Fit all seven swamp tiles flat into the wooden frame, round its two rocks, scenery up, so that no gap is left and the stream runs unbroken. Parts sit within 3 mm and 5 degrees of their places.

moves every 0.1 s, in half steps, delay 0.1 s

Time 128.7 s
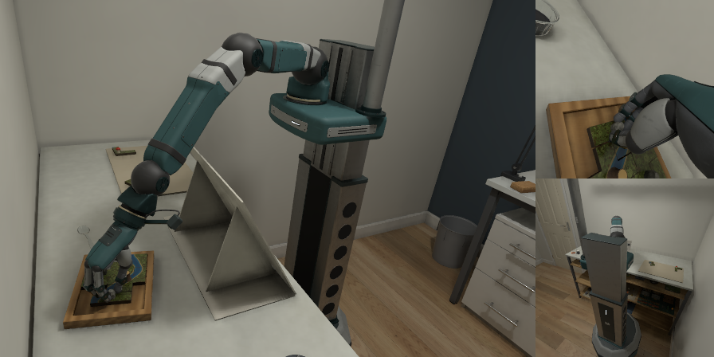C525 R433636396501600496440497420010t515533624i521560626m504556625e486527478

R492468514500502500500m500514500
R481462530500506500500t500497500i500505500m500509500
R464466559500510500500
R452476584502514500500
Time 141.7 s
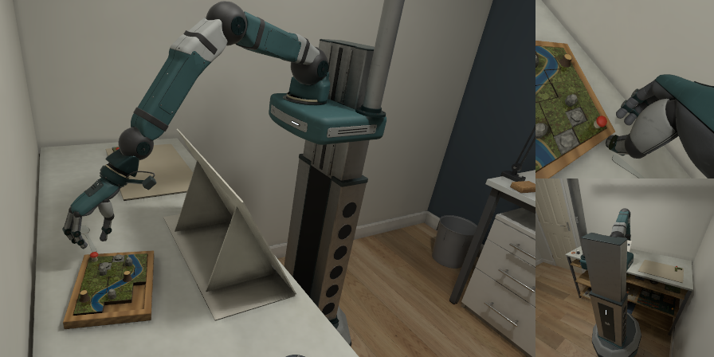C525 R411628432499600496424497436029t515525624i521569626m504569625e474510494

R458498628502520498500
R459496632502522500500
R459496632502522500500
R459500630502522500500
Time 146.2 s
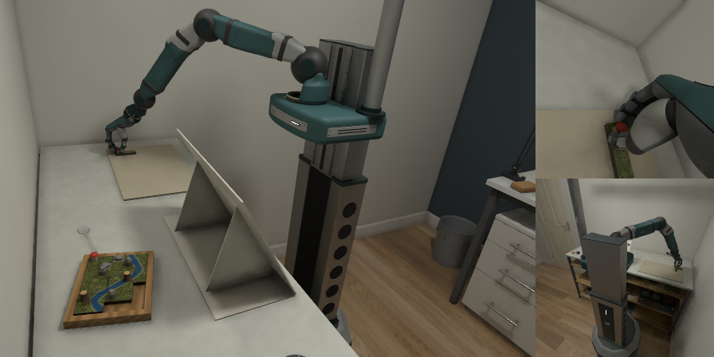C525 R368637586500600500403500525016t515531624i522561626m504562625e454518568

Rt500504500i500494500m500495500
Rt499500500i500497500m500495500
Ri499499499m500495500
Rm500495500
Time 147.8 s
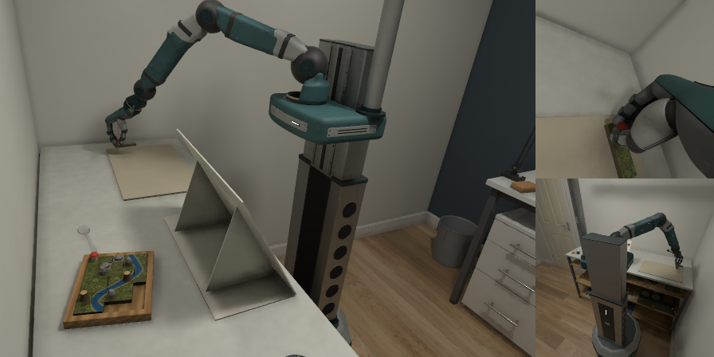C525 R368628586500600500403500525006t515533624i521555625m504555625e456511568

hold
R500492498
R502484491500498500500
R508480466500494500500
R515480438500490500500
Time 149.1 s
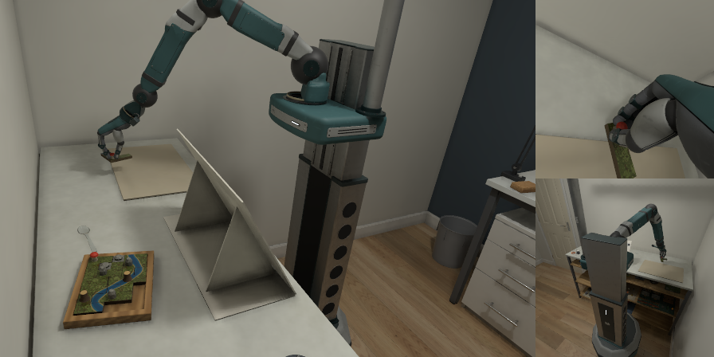C525 R380625540500600499400500498006t516534624i521555626m504555625e458499547

R538498365498476498500
R538498365498476498500
R538498365498476498500
R540498365498476498500
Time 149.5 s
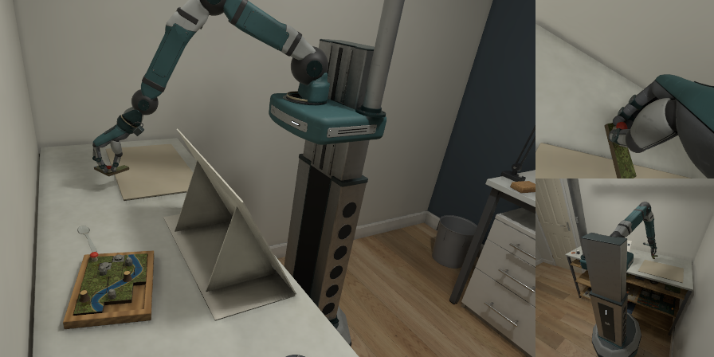C525 R388624513500600498402500482006t516534624i521555626m504555625e461497534

R543498366498476498500
R543500368498476498500
R542498372498476500500
R542496374498476500500
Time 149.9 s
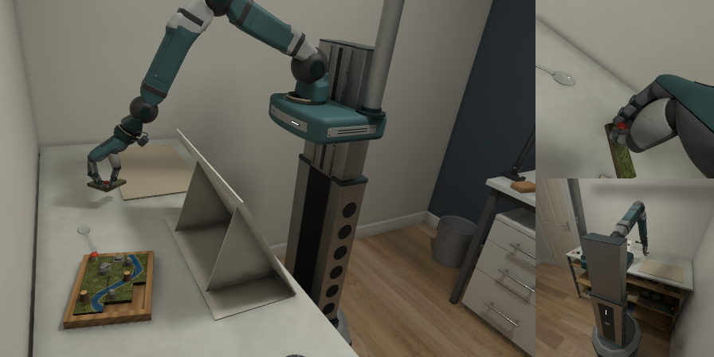C525 R395624490502600498405501468006t516534624i521555626m504555625e464497521

R546496374498478500500
R552498375498478498500
R559498375498478498500
R561498375498478498500
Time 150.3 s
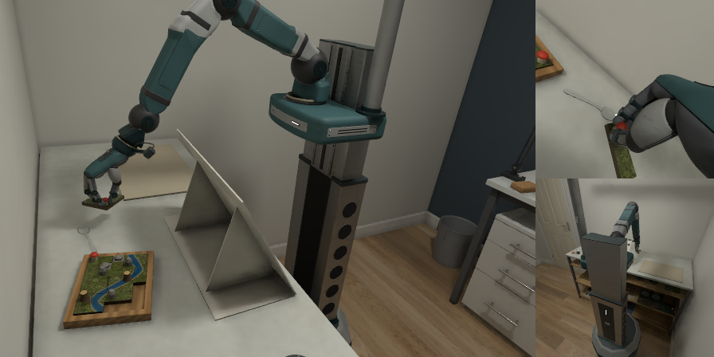C525 R404624465502600497412501453006t516534624i521555626m504555625e469498509

R562502373498478498500
R562504373498478498500
R563502375498478500500t500510497
R566500382498478500500
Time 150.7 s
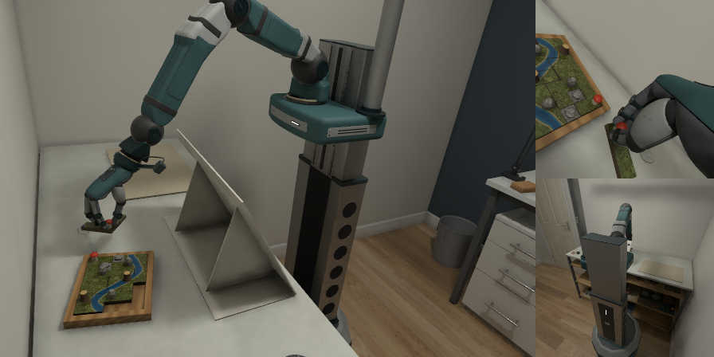C525 R418624437504600497422501438006t516534624i521555626m504555625e476502497

R571496387500478498500
R574496391500480498500
R578498390498480498500
R580502392498480498500
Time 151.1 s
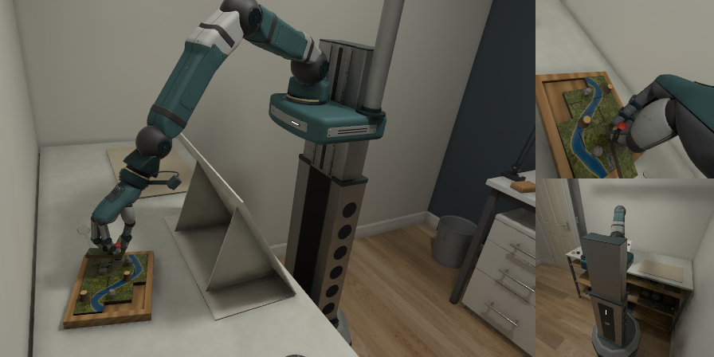C525 R432624414505600498432502427006t515534624i521555626m504555625e483506487

R579506396498482498500
R571510408498484498500
R551518434498488500500
R530526462
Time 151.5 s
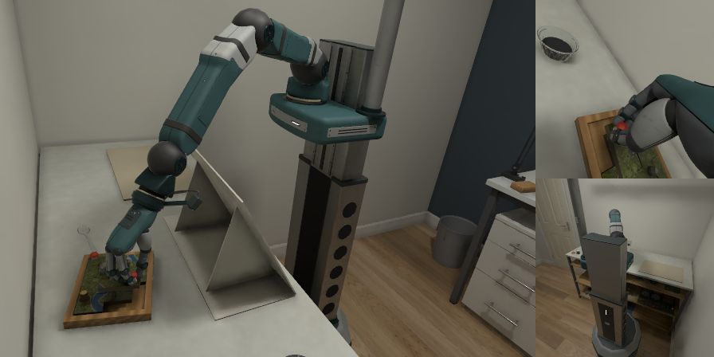C525 R446625394506600498441502419006t515534624i521555626m504555625e491514479

R514526485498498500500
R503518495
R500508500
R500504502500500500500
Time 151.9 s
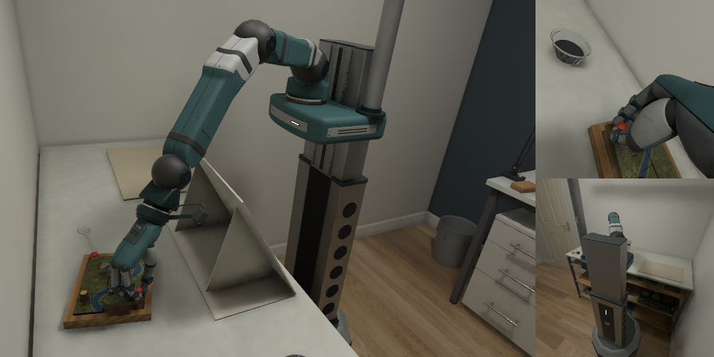C525 R449630391506600497443501418006t515534624i521554626m504555625e493519476

hold
hold
R498500500
R496504503
R497508505500498502500
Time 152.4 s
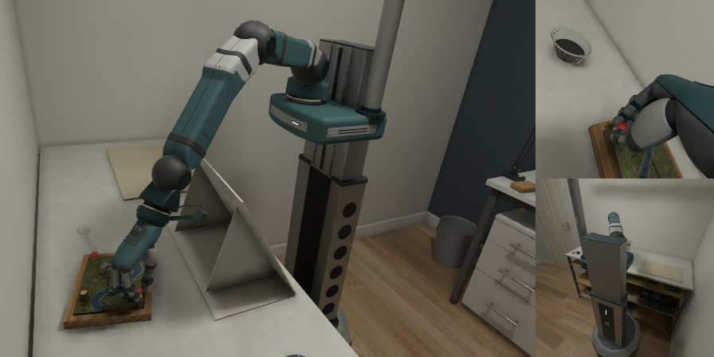C525 R449630391506600497443501418006t515534624i521554626m504555625e492520476

R498512502
R498512502
R500512500
R498512500
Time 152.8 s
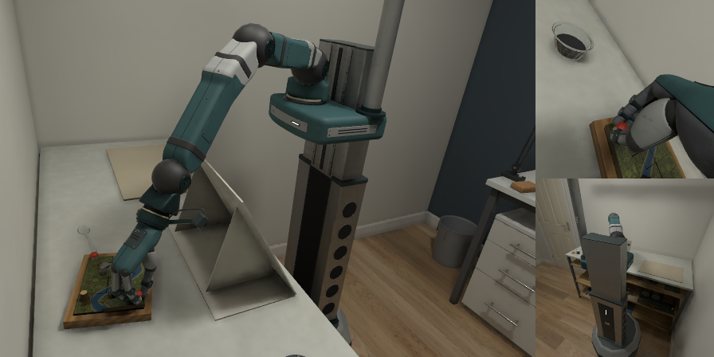C525 R448633392505600498444501417006t515534624i521554626m504555625e492521476

R498510500
R496508503
R498506502
R496504501500502498500
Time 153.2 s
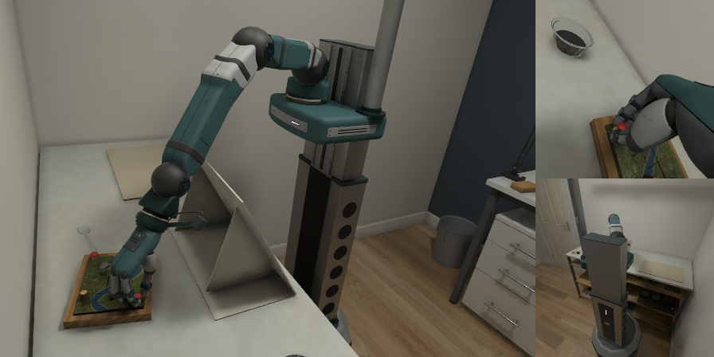C525 R448635392505600498443501418006t515534624i521554626m504555625e492523475

R496500501
R496502503
R496504503
R498506500
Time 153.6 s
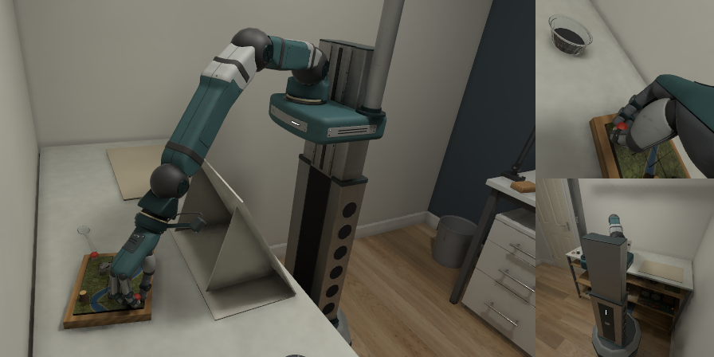C525 R447635392505600497443501418006t515534624i521554626m504555625e491524475

R498506500
R500506500
Rt501511497i500494498m500498499
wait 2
R498502500t500506499i500497499m500499500
Rt499500500i499500500m501500500
Rt500498500i499502500m500502500
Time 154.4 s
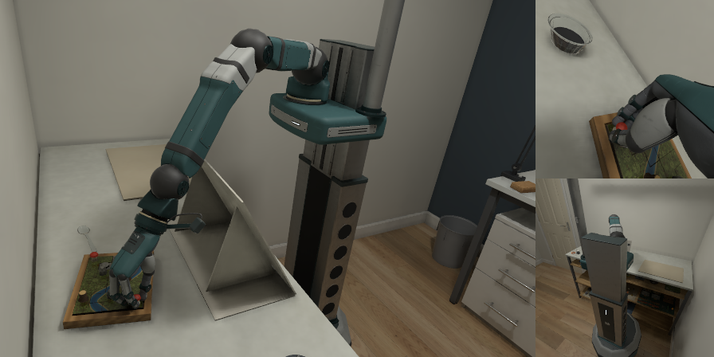C525 R447636392505600497442501418006t515533624i521554626m504554625e491524476

Rt500496500i500505500m500505500
R500504502t500490499i500516500m500511500
R503500504t500489499i500517499m500514500
R503486504t500489499i500514499m500514500
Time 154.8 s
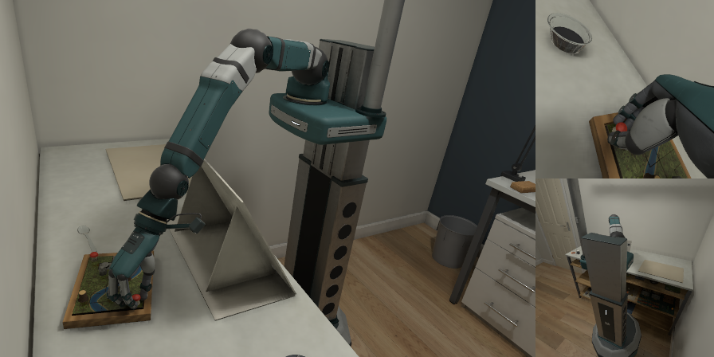C525 R447636392505600497442501418011t515530625i521556625m504557624e491524476

R502468502500500500500t500499500i500503500m500512501
R500458500t500504501i500498501m500503501
R500458500m500498501
R500474500m500496500
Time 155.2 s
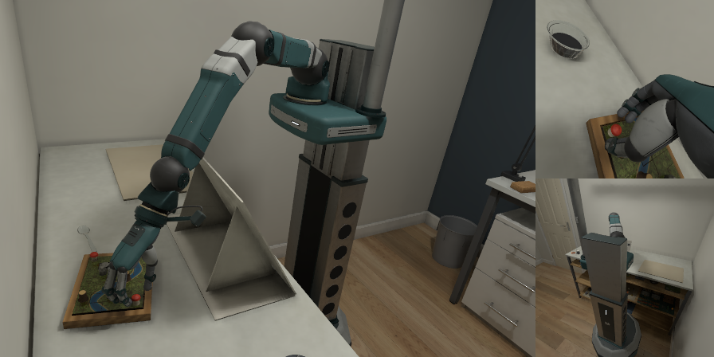C525 R447631393505600497442501418035t515522624i521570625m504573625e492519476

Rm500497500
hold
hold
R497490507502500500500t500489500i500511500m500511500
R491480518504502497500t500477500i500523500m500523500
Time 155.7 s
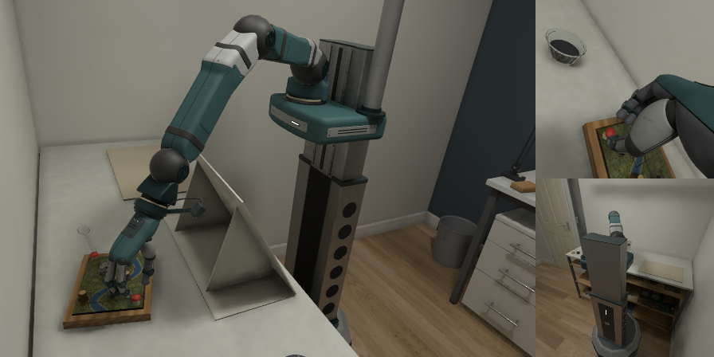C525 R447627393505600497442501418029t515525625i521568626m504569625e492517477

R479464540507508495500t500469500i500533499m500533500
R466452567511512492500t500473499m500527500
R452444592514516489500t500482497
R447442609516520487500i500506498m500506499
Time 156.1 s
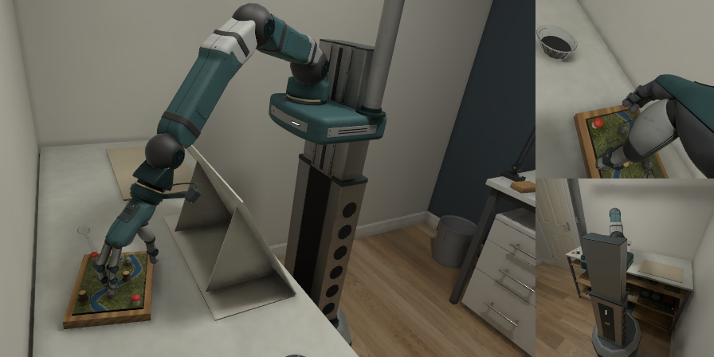C525 R443621400508600502439506421089t515496625i521600626m504600626e490509481

R444444614518520487500t500496499i500503499
R446448605516520487500
R458462581512516490500
R472476556509510492500
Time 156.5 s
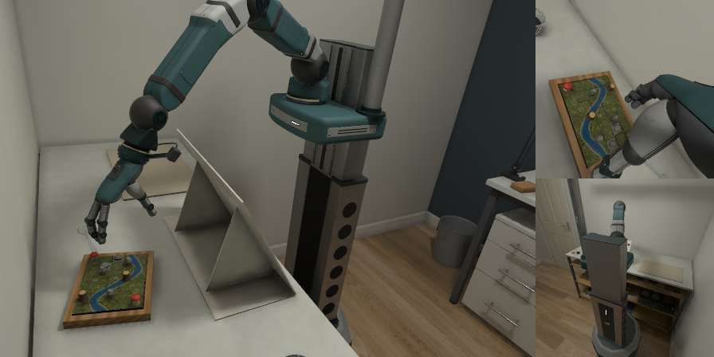C525 R433610422518598510430520432096t515487623i521606624m504606625e486497491

R485488527505504495500
hold
R496500503
hold
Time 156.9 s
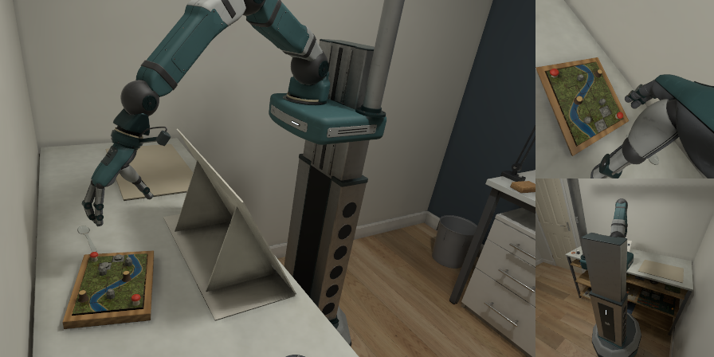C525 R430606429522597513427525436096t515487623i521606624m504606625e485494495

hold
hold
hold
hold
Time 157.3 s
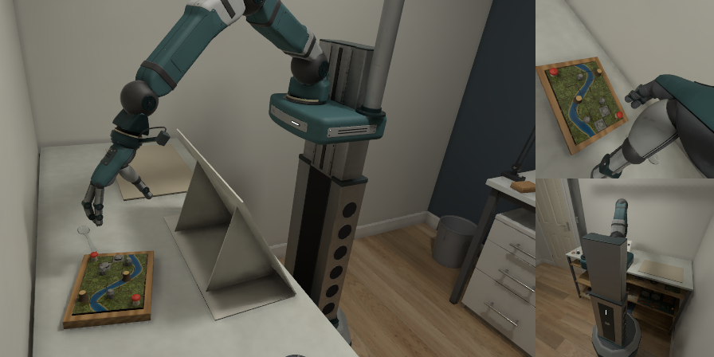C525 R430606429522597513427525436096t515487623i521606624m504606625e484494495

hold
hold
hold
hold
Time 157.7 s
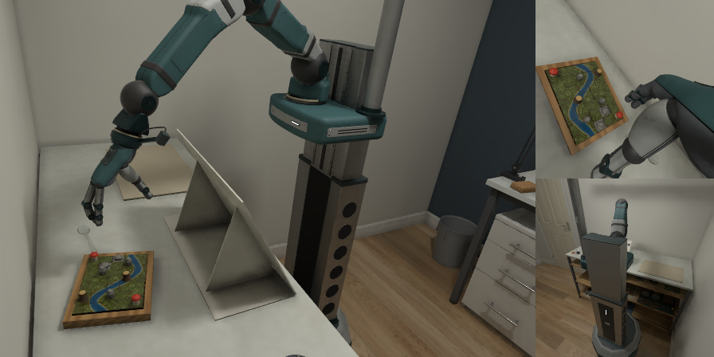C525 R430606429522597513427525436096t515487623i521606624m504606625e484494495

hold
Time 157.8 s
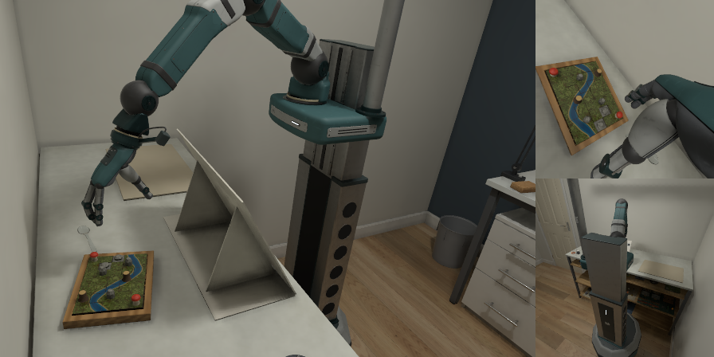C525 R430607429522597513427525436096t515487623i521606624m504606625e484494495

hold
hold
hold
hold
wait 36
done
